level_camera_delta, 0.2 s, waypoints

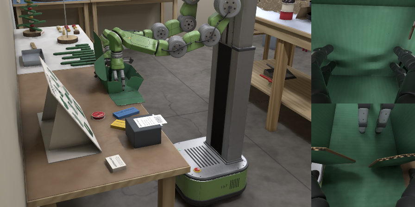R -233 725 1906, 16 70 -69, -94 -11 -33, 126, tips 18 -95 132, 18 102 128, -18 95 133, -18 -95 133. L -202 717 1767, -4 100 -1, 34 1 -94, 112, tips 18 65 146, 18 -64 147, -18 -64 147, -18 64 146. Base. Camera 1574, 0 42 91, 100 -1 0

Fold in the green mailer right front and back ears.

R497493497498500492500t501501500i500499501m500497502r500504502 L502521501502500501485t499478503i500521504m500500500r500499500 B500500500
